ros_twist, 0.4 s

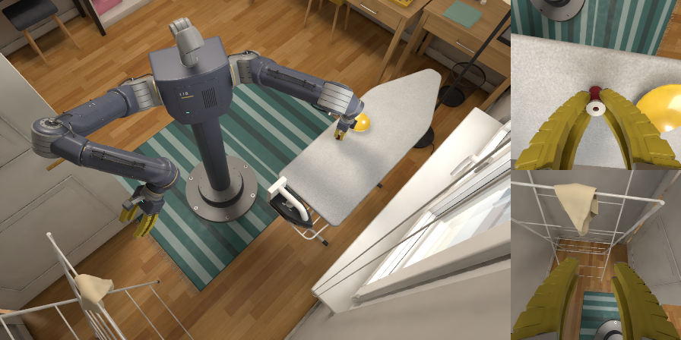R 590 -344 1283, 33 -68 -66, -90 -44 0, 57. L 296 630 919, 0 0 -100, -65 76 0, 13. Camera 1028 -40 2391, -42 12 -90, 31 95 -1

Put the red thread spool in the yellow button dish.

right_twist: {linear: {x: 0.000, y: 0.000, z: 0.000}, angular: {x: 0.00, y: 0.00, z: 0.00}}
right_gripper: {position: 0.056}
left_twist: {linear: {x: 0.001, y: 0.001, z: 0.078}, angular: {x: 0.00, y: 0.00, z: 0.00}}
left_gripper: {position: 0.006}
